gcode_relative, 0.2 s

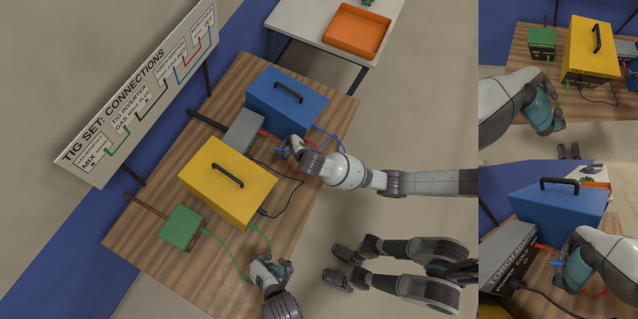R 729 -151 128, 50 14 -85, 8 -99 -12, 1, tips 24 42 133, 27 71 135, 9 56 79. L 553 292 274, -29 -60 -75, -86 -18 48, 11, tips 24 -36 133, 26 -81 135, 9 -54 93. Base. Camera 648 390 1211, 19 -35 -92, -88 -48 0

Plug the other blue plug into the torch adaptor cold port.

T1 G91 G1 X17.4 Y-3.3 Z-32.9 A0.8 B1.6 C-1.3 S0.0
T2 G91 G1 X0.0 Y0.0 Z0.0 A0.0 B0.0 C0.0 S11.7
